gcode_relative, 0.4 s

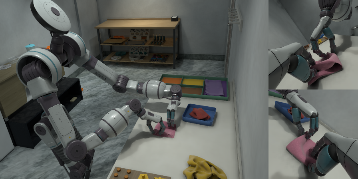R 649 14 25, 12 0 -99, 99 0 12, 25, tips 21 35 153, 30 81 154, 6 81 155. L 738 92 35, -2 -47 -88, 3 88 -47, 0, tips 23 -52 151, 30 -72 154, 6 -70 153. Base. Camera 842 -1306 1024, -21 87 -45, 98 20 -7

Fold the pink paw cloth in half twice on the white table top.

T1 G91 G1 X1.1 Y-0.5 Z5.8 A0.1 B-8.4 C-0.1 S31.0
T1 M100 (thumb) 0.6 -2.8 0.0
T1 M100 (index) 0.1 3.3 0.0
T1 M100 (middle) -0.1 3.4 0.0
T2 G91 G1 X-0.7 Y0.2 Z-1.0
T2 M100 (thumb) -1.5 8.2 5.3
T2 M100 (index) 0.2 -5.3 2.9
T2 M100 (middle) -0.3 -2.9 2.1
